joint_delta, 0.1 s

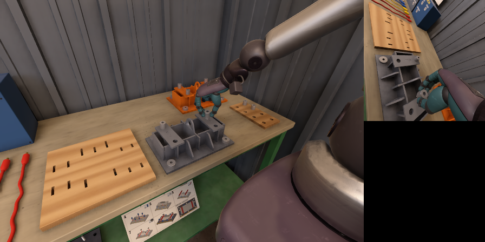R joints 77 48 68 127 -78 14 4, 453 -56 128, 11 -14 -98, 78 63 0, 14, tips 15 28 124, 24 56 125, 6 57 125, -10 43 56, -22 42 51. Torso joints 771. Base. Camera 60 273 434, 71 -42 -56, -50 -87 1

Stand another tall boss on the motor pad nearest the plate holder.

R407448497539269493806486t501513497i498492497m500494498r500500500l501500500 B500500500
